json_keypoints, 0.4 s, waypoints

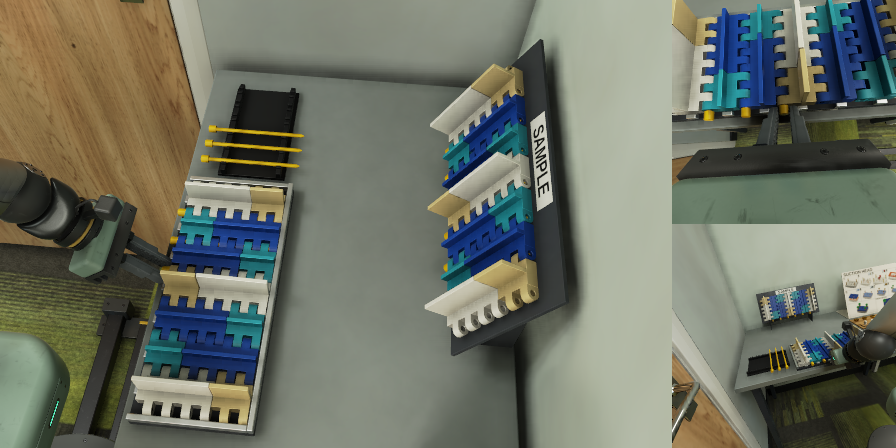R 269 313 842, 64 0 -77, 1 -100 0, 15. Base. Camera 570 -123 1695, -5 53 -84, 99 10 0
{"arm": {"points": [191.6, 312.6, 934.2, 268.5, 330.4, 842.1, 268.7, 295.3, 842.2]}, "base": [0.0, 0.0, 0.000]}

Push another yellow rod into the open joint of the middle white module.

{"arm": {"points": [178.0, 334.9, 954.2, 254.9, 352.6, 862.1, 255.1, 317.3, 862.2]}, "base": [0.0, 0.2, 0.000]}
